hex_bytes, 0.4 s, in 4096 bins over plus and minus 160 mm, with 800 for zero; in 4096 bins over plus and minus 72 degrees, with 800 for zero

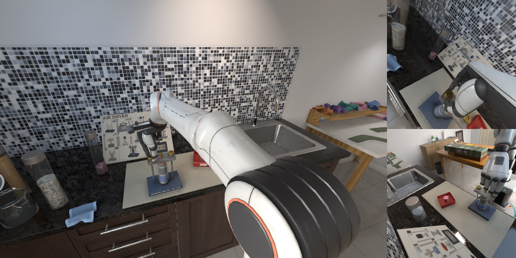R -190 423 571, 1 100 0, -63 1 78, 21, tips 21 36 177, 21 97 178, 9 62 105, -14 57 93, -30 55 85. Camera 618, 0 46 89, 100 0 0

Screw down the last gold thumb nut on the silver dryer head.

8017FD7FA801801531D8A800800800800800800800800800800800800800800800
